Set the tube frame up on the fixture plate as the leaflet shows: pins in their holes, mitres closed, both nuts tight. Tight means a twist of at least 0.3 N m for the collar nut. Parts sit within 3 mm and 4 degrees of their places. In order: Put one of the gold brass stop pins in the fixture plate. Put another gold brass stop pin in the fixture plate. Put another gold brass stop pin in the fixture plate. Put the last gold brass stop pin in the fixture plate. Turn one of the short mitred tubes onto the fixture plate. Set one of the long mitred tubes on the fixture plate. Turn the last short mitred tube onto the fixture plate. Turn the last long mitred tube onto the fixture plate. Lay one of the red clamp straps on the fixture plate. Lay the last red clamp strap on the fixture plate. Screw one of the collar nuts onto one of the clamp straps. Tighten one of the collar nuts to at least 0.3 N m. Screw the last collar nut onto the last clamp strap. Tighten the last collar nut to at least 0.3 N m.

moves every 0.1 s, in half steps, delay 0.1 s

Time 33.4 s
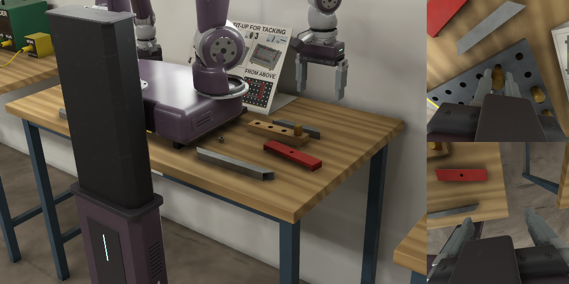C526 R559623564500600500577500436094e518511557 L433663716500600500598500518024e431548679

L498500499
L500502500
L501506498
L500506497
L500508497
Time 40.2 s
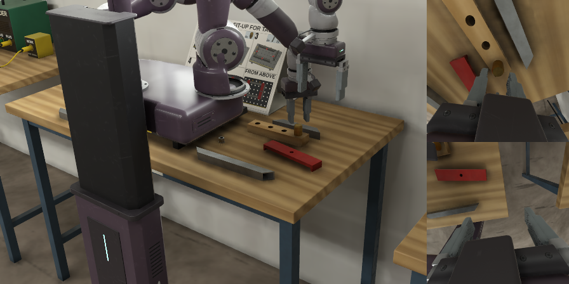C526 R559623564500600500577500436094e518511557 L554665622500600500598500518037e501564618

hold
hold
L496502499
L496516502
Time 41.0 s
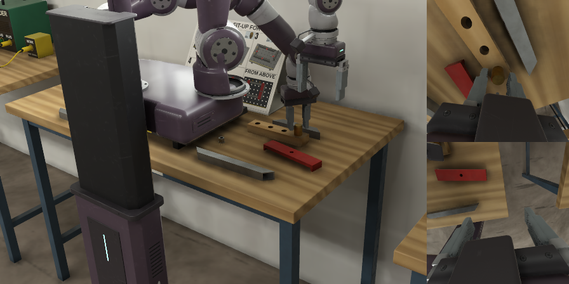C526 R559623564500600500577500436094e518511557 L553672623500600500598500518037e502568618

L498510499
L498502499
hold
L496498499500500500463
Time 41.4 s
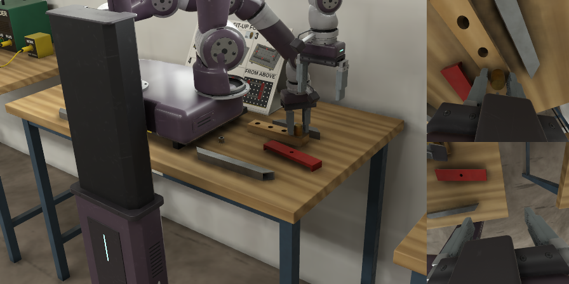C526 R559623564500600500577500436094e518511557 L553674623500600500598500518037e502571618

L497498500
hold
hold
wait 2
L497482500
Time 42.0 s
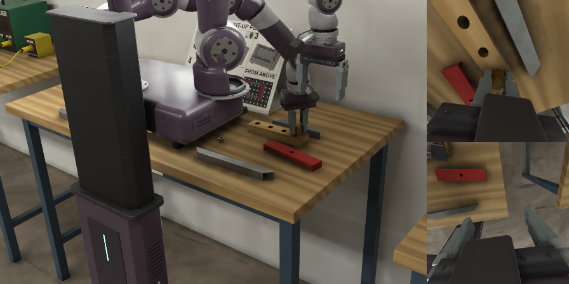C526 R559623564500600500577500436094e518511557 L553674623500600500598500518024e502571618

L497466500
L497452500
L497442500
L498424499
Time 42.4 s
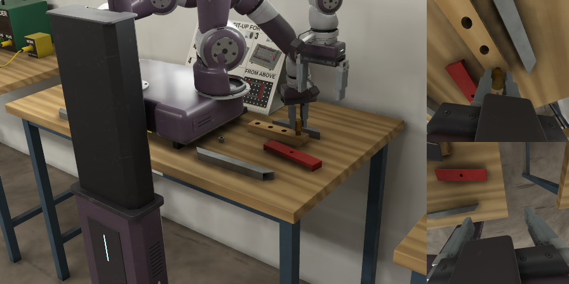C526 R559623564500600500577500436094e518511557 L553669623500600500598500518024e501566618

L493412502
L469416514
L442434531
L413462547
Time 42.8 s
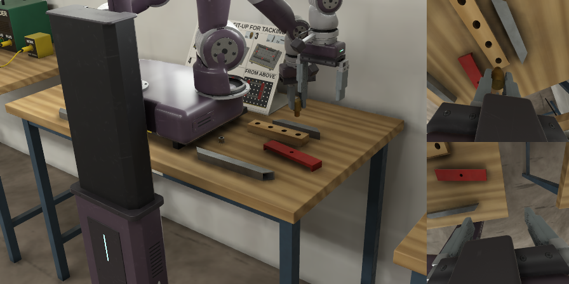C526 R559623564500600500577500436094e518511557 L551653624501600500598499518024e496553619

L395484557
L389496559
L387498558
L387498558
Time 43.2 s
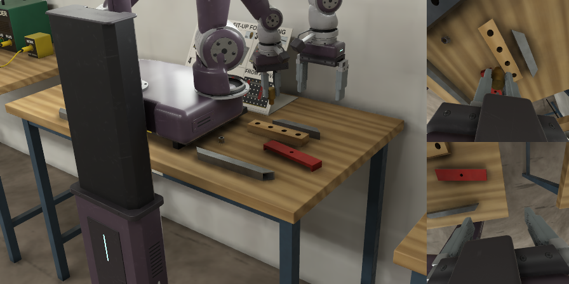C526 R559623564500600500577500436094e518511557 L531648635501600500598499518024e486540625

L387498558
L387498561
L387498561
L386498560
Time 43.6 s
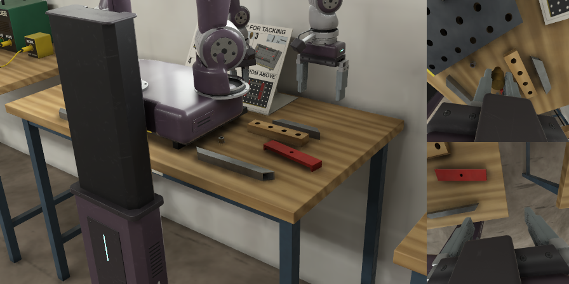C526 R559623564500600500577500436094e518511557 L509649647501600500598499518024e475532633

L387498558
L387500558
L387500561
L387498561
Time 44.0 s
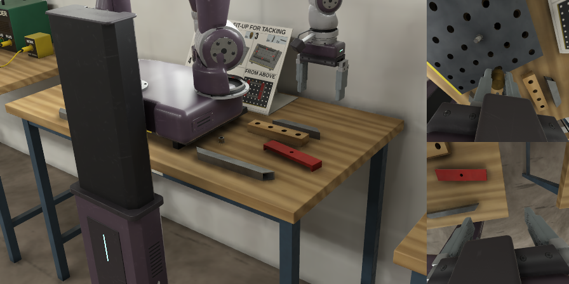C526 R559623564500600500577500436094e518511557 L485649660501600500598499518024e463529642

L387500558
L387500558
L387500561
L387498561
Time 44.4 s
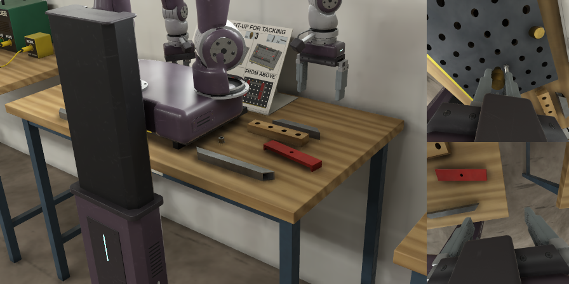C526 R559623564500600500577500436094e518511557 L463649672502600500598498518024e449527651

L386498560
L387500558
L387500558
L387500561
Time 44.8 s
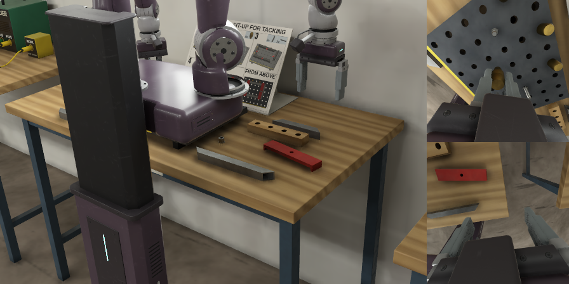C526 R559623564500600500577500436094e518511557 L440649685502600500598498518024e434528659

L394508555
L424536538
L457564521
L482564507500500503500
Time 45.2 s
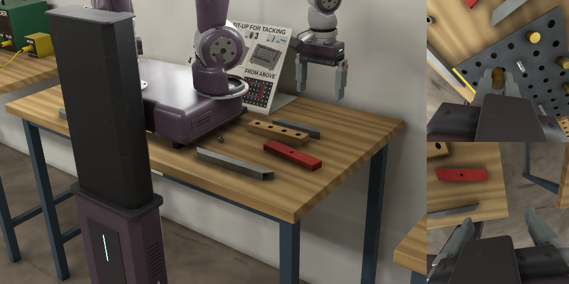C526 R559622564500600500577500436094e518511557 L419652696502600500598498518024e421533666

L494546501
L500524497
hold
hold
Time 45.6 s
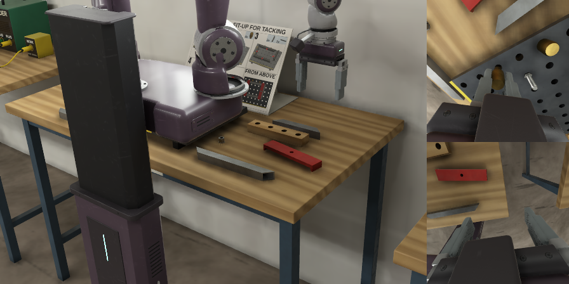C526 R559623564500600500577500436094e518511557 L417663697501600500598499518024e420542672

hold
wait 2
L501498498
hold
hold
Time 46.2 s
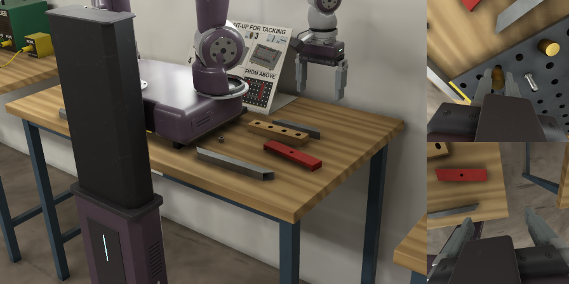C526 R559623564500600500577500436094e518511557 L417663697501600500598499518024e420542672

L501496498
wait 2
L500500497
L501504496499500502500
L501506496
L501508498
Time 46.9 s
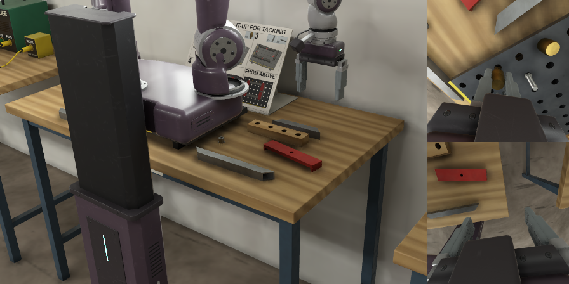C526 R559623564500600500577500436094e518511557 L418664697500600500598500518024e420542672

L501508498
L500508497
L498506499
L500508497
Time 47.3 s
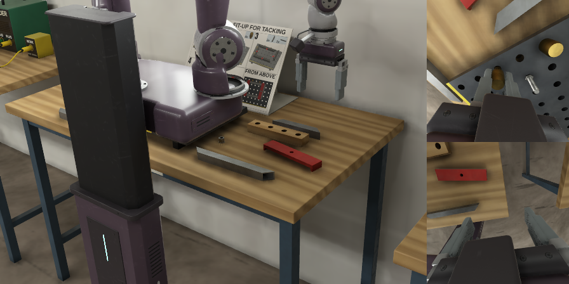C526 R559622564500600500577500436094e518511557 L418666697500600500598500518024e420544673

L501510496
L501510496
L501508496
L501508496
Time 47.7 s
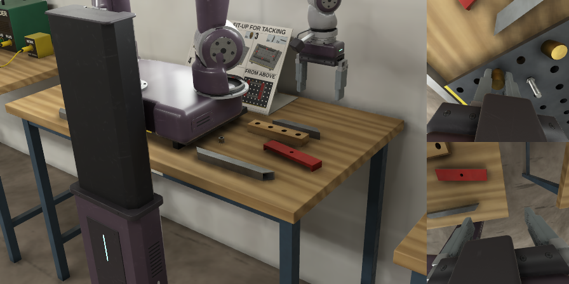C526 R559622564500600500577500436094e518511557 L418668697500600500598500518024e420546674

L501508496
L501508496
L501504496
hold
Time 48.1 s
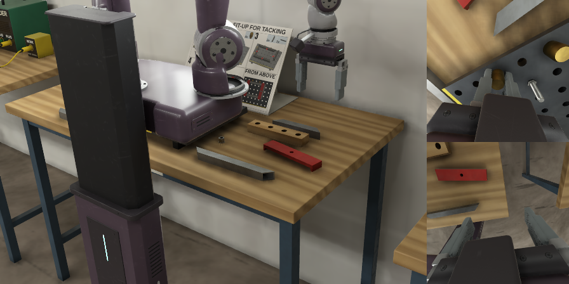C526 R559622564500600500577500436094e518511557 L418670697500600500598500518024e420548675

L501500496
hold
hold
L500498497500500500500
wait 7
L500498497500500500510
L500498497500500500509
hold
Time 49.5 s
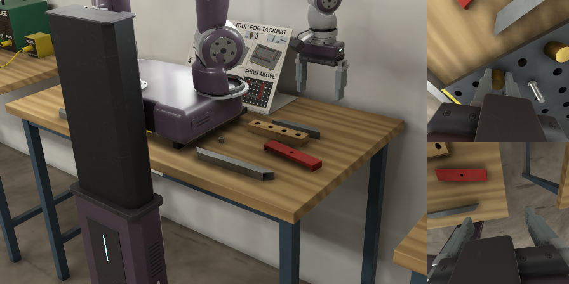C526 R559623564500600500577500436094e518511557 L418670697500600500598500518029e420548675

L500498500
L500494500
L500478497
L500456500500504500500
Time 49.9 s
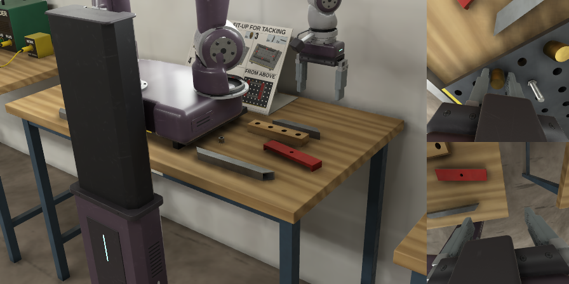C526 R559623564500600500577500436094e518511557 L418670697500600500598500518033e420547675

L499430512500520500500
L497422528500540500513
L494450568500552500500
L492486604497558500500
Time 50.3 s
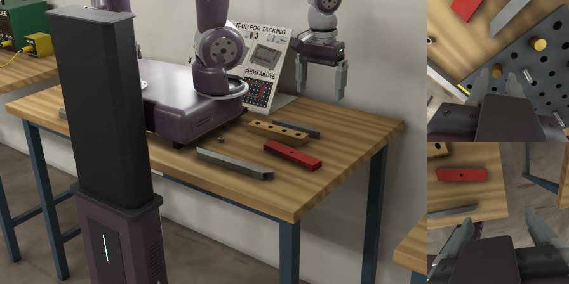C526 R559623564500600500577500436094e518511557 L417656701500600501600500499046e421538670

L492508621497560500500
L492520614500558500500
L494546575503556500500
L496566535503548500500
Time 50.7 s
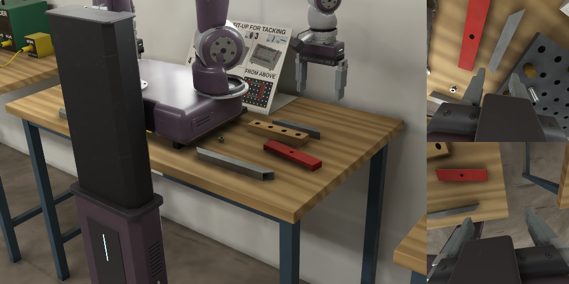C526 R559622564500600500577500436094e518511557 L416659725500600499591499458046e420547679

L498562509503528500500
L500544500504510501500
L501522498
L501506498502500501500
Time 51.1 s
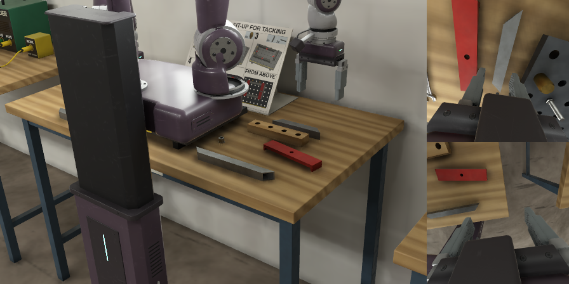C526 R559622564500600500577500436094e518511557 L416670727500600500582500442046e420559685

hold
hold
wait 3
L498498496
hold
